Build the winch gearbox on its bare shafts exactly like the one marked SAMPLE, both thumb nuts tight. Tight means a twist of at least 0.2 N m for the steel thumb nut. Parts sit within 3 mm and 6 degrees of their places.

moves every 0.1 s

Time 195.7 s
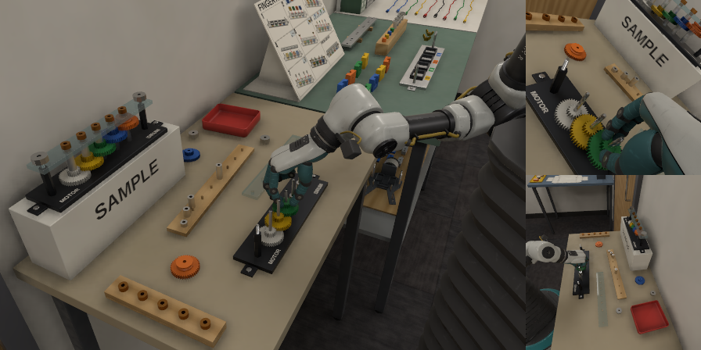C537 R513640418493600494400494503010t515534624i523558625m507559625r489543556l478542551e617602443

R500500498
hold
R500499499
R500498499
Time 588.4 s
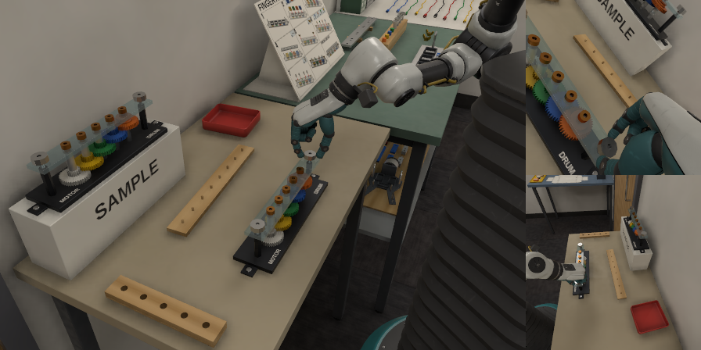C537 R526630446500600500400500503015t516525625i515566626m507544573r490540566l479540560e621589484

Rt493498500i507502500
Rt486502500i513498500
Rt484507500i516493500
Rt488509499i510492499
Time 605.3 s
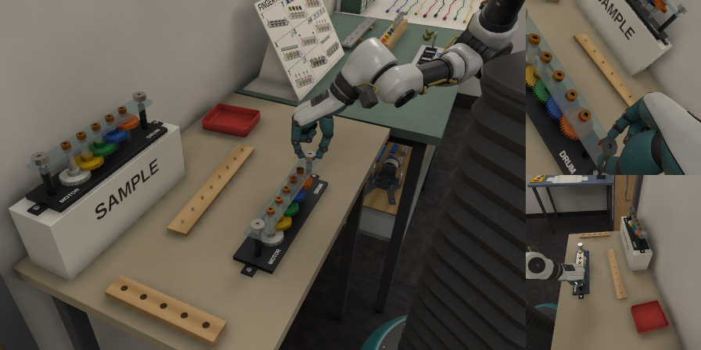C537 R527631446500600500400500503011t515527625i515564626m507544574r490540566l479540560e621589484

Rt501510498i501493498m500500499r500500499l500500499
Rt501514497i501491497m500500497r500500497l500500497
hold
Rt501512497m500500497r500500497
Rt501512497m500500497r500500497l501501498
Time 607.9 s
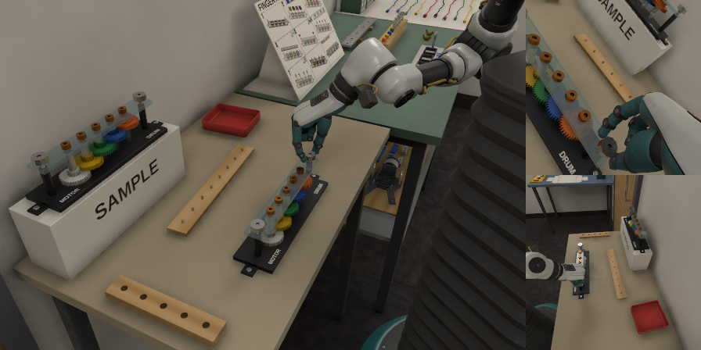C537 R526631446500600500400500503002t500534625i529558625m507544569r491541561l479541556e621590484

Rt509506500i495493498
Rt509506500r500500501
Rt509505500i495494498
Rt510506499i495494497l500500501
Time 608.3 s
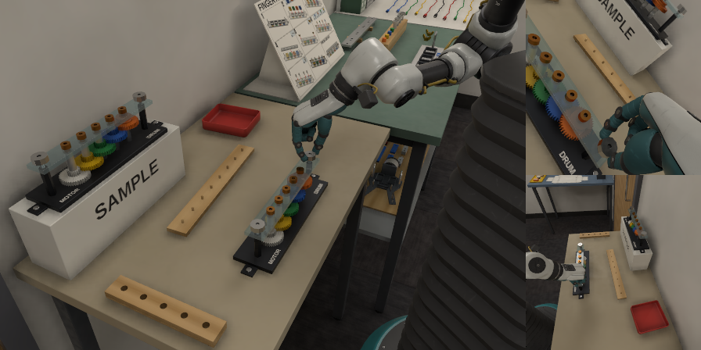C537 R526631446500600500400500503003t502533625i527559626m507544570r491541562l479541556e621589484

Rt511506498i494494497
Rt512507498i494494497m500500501
Rt512508498i494493497
Rt512509498i495492497
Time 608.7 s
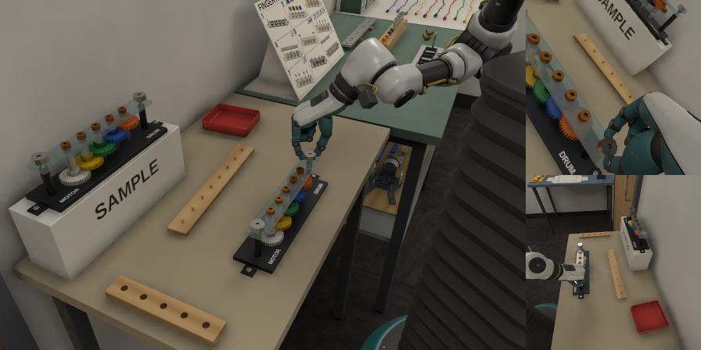C537 R526631446500600500400500503009t508529625i520562626m507544570r491541563l479541557e621589484

hold
Rt504499500i497501500
Rt503496500i499504500
Rt502496500i500505500
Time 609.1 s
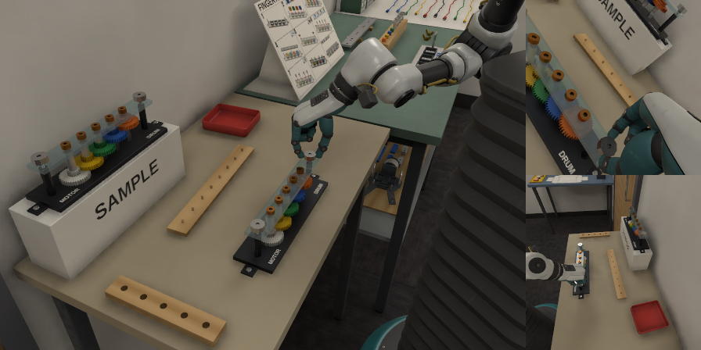C537 R526631446500600501400500503013t513527625i515565626m507544570r491541563l479541557e621589484

Rt497498500i504503500
Rt490501500i510499500
Rt486505500i514495500
Rt487507499i512493500
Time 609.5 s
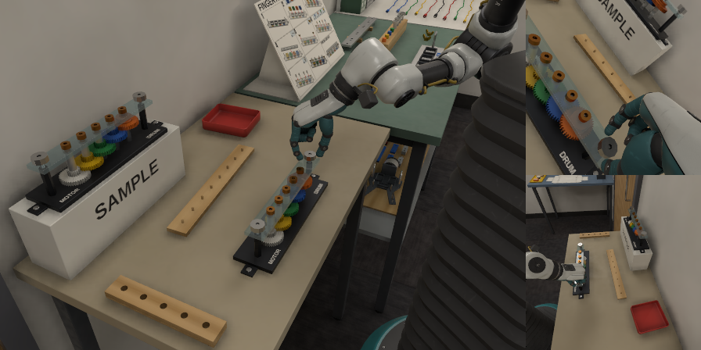C537 R526631446500600500400500503015t508525626i522567626m507544570r491541563l479541557e621590484

Rt494509499i505492499
Rt502510500i498491499
Rt508511500i494489498
Rt510507500
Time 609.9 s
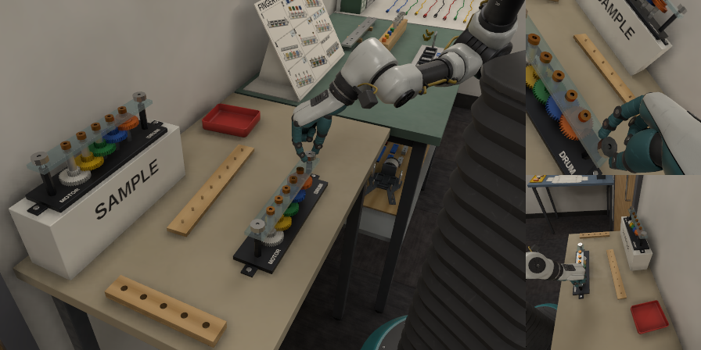C537 R526631446500600500400500503002t500534625i529558625m507544570r491541563l479541557e621590484

Ri496494498
Rt510505499i496494497
Rt510506499i495494497
Rt511506499i494494497
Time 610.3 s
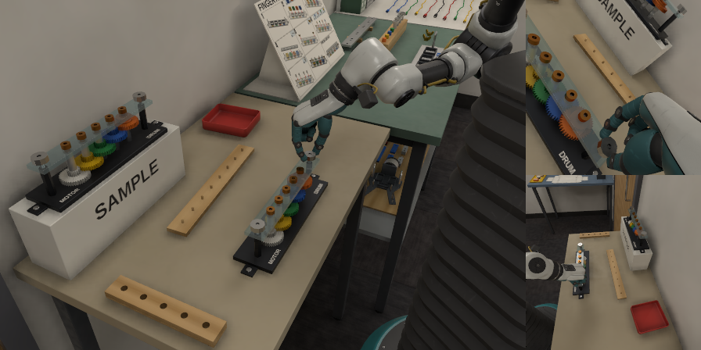C537 R526631446500600500400500503004t504533625i526559626m507544570r491541563l479541557e621589484

Rt511507498i493494497
Rt511507498i493493497
Rt511509497
Ri496491497
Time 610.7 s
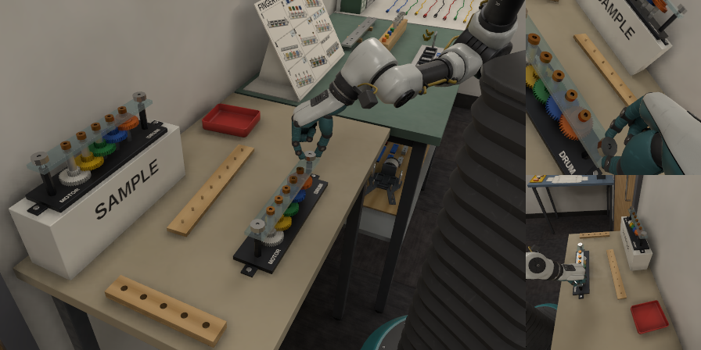C537 R526631446500600500400500503009t510529625i518563626m507544570r491541563l479541557e621589484

Rt505500500i497501500
Rt503498500i498504500
Rt502496500i500505500
Rt498497500i502504500
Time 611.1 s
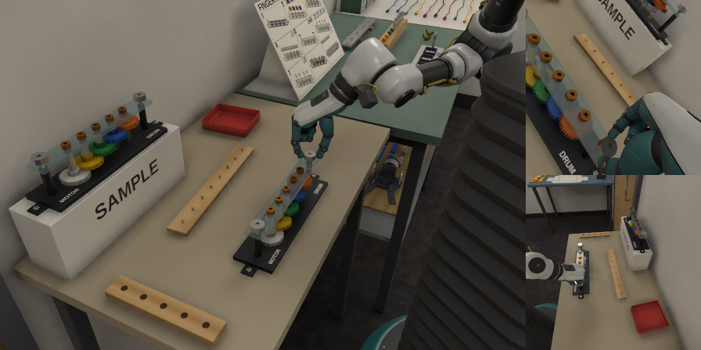C537 R526631446500600500400500503014t514526625i515566626m507544571r491541563l479541557e621590484

Rt492499500i508501500
Rt487504500i513496500
Rt486507500i514493500
Rt491508500i508492500
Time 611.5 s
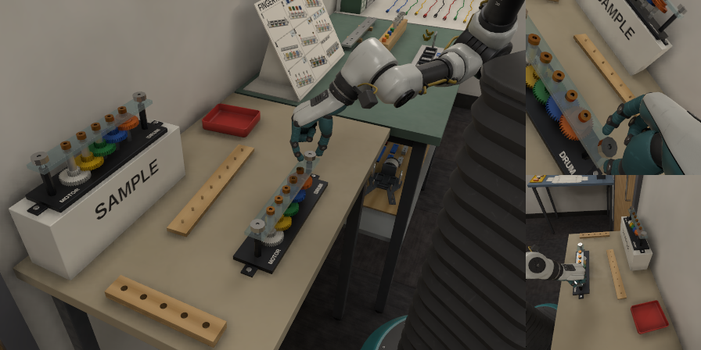C537 R526631446500600500400500503012t502527626i528564626m507544571r491541563l479541557e621590484

Rt500509500i501492499
Rt507511500i495490498
Rt509511499i494490497
Rt509507500i495493498
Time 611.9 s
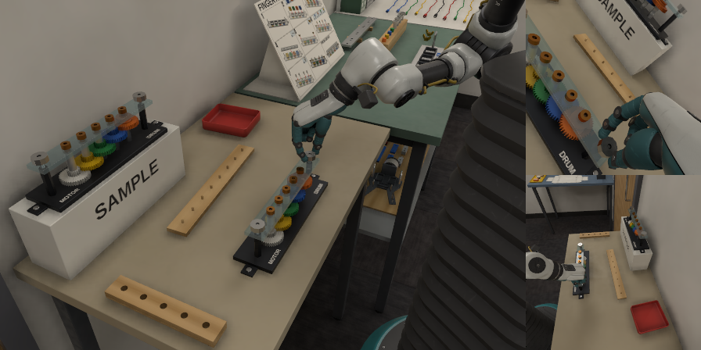C537 R526631446500600500400500503002t501534625i529558626m507544571r491541563l479541557e621589484

Ri495494498
Rt510506499i495494498
Ri494494497
Rt511506498i494494497
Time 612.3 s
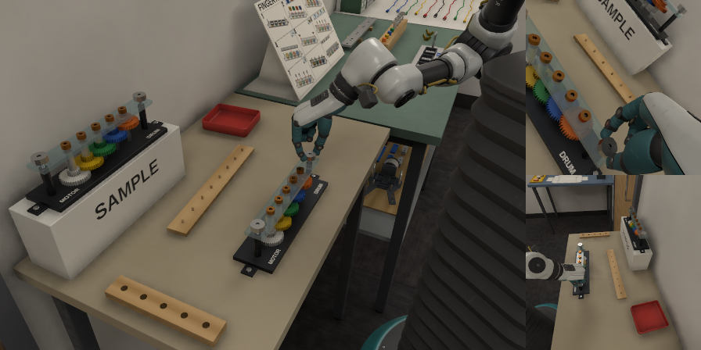C537 R526631446500600500400500503005t504532626i525560626m507544571r491541563l479541557e621589484

Rt512507498i494493497
Ri494493497
Rt510510497i495492497
R500499498t509511497
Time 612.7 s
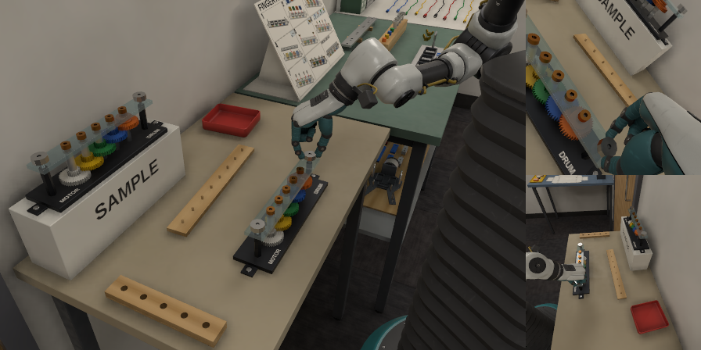C537 R526631446500600500400500503010t511528626i517563626m507544571r491541563l479541557e621589484

Rt504499499i498502500
Rt503496500i500505500
Rt501496500
Rt496498500i505503500
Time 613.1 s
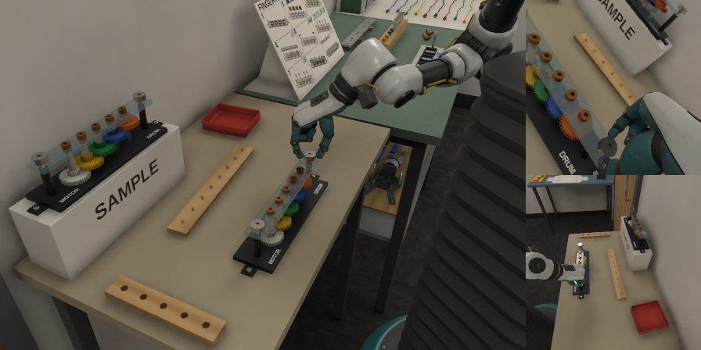C537 R526631446500600500400500503015t514525625i516567625m507544571r491541563l479541557e621590484

Rt489502500i511498500
Rt486506500i514494500
Rt489508500i511492500
Rt496509500i504492500
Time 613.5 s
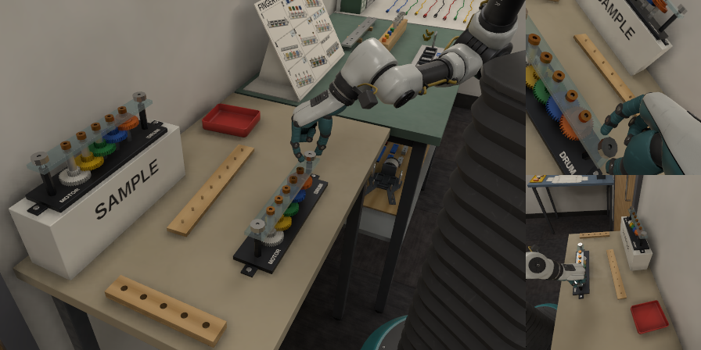C537 R526631446500600500400500503010t500529625i530563626m507544571r491541563l479541557e621590484

Rt504510500i497491499
Rt508511499i494489497
Rt510507500i495493498
hold
